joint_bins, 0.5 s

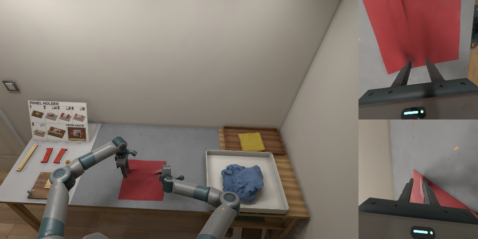R joints 76 37 -96 108 -158 58 -4, 753 -108 36, 77 22 -60, -61 -2 -79, 34. L joints 84 21 -87 68 -90 91 -42, 715 130 40, -9 -3 -100, -100 -1 9, 52. Torso joints 635. Base. Camera -101 -236 1349, 71 3 -70, 5 -100 2

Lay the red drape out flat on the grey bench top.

128 128 128 128 128 128 128 67 128 133 128 140 128 128 136 103 128 128 128 128
